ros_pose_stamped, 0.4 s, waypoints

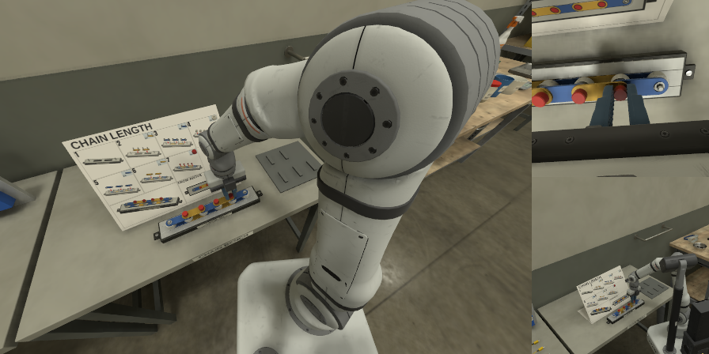R 360 233 926, 0 0 -100, 38 -92 0, 16. Base. Camera 0 144 1433, 64 -5 -77, -8 -100 0
pose: {position: {x: 0.3597, y: 0.2333, z: 0.9259}, orientation: {x: -0.981, y: -0.195, z: -0.001, w: 0.002}}
gripper: {position: 0.0158}
base: {forward: 0.0000, left: 0.0000, turn_left: 0.000}

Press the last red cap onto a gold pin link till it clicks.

pose: {position: {x: 0.3598, y: 0.2334, z: 0.9266}, orientation: {x: -0.981, y: -0.195, z: -0.002, w: 0.002}}
gripper: {position: 0.0308}
